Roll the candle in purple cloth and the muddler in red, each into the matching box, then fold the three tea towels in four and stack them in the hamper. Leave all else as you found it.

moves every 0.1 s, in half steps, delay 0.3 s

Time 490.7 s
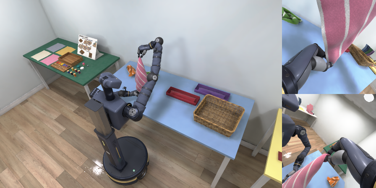C544 R480709584458591505410458511000t514538626i516553626m506545563r489543556l478542551e504727527 L475816567578527443441501419000t515461625i516447626m507455563r490457556l478458551e347829583

hold
hold
hold
hold
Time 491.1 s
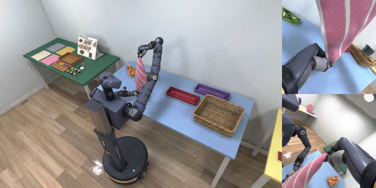C544 R480709584458591505410458511000t514538626i516553626m506545563r489543556l478542551e504727527 L475816567578527443441501419000t515461625i516447626m507455563r490457556l478458551e347829583

hold
hold
hold
hold
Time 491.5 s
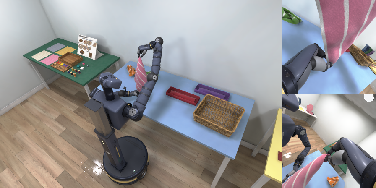C544 R480709584458591505410458511000t514538626i516553626m506545563r489543556l478542551e504727527 L475816567578527443441501419000t515461625i516447626m507455563r490457556l478458551e347829583

hold
R508488491500508500500 L488484513501500501500
R519476483500518500500 L475470526501500504500
R528470477501522499500 L468464533503500506500
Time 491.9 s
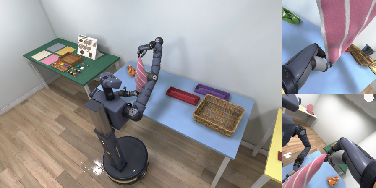C544 R480709584458591505410458511000t514538626i516553626m506545563r489543556l478542551e504727527 L475816567578527443441501419000t515461625i516447626m507455563r490457556l478458551e347829583

R529472478500524497500 L467462535504502507500
R531478480500526497500 L467462540504502507500
R532486481499528499500e549504458 L468464542504500507500
R536494482497530500500e550508454 L470466543506500508500
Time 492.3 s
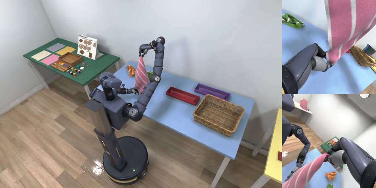C544 R484704580460591510412458522000t514538626i516553626m506545563r489543556l478542551e509727524 L470810573577531444441501419000t515460625i516447626m507455563r490457556l478458551e343823588

R538498481497530500500 L471468544507500510500
R536502482497528500500 L473470546507500510500
R534502485497528500500 L475472546507500510500
R534504488496528501500 L480476544507500510500
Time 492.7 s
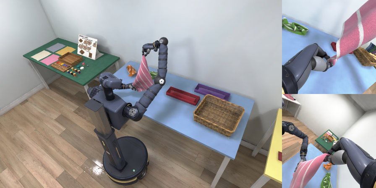C544 R491702577464592517418460541000t514538626i516553626m506545563r489543556l478542551e518727515 L463803582575538445440500420000t515460625i516447626m507455563r490457556l478458551e335809596

R535506489496526501500 L484478543506500508500
R534508491496524499500 L487482540506500508500
R527508492497520500500 L488486536504500507500
R514504494499512499500 L492492520
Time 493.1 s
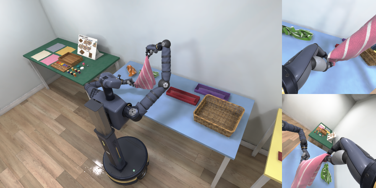C544 R499702574467592522429461558000t514538626i516553626m506545563r489543556l478542551e525731508 L458798592572546447441500420000t515460625i516447626m507455563r490457556l478458551e330796600

L497498506501500501500
R500500500 L500500500
L500500500
hold
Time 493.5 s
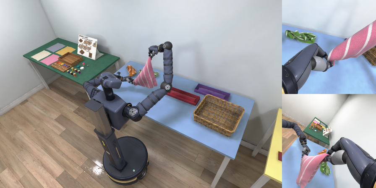C544 R504704572471593524436463567000t514538626i516553626m506545563r489543556l478542551e529733503 L456795598570550448441500420000t515460625i516447626m507455563r490457556l478458551e329791601

hold
hold
hold
hold
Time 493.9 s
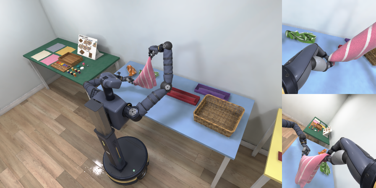C544 R504704573471593524436463567000t514538626i516553626m506545563r489543556l478542551e529732503 L456795598570550449440500420000t515460625i516447626m507455563r490457556l478458551e329791601

hold
hold
hold
hold
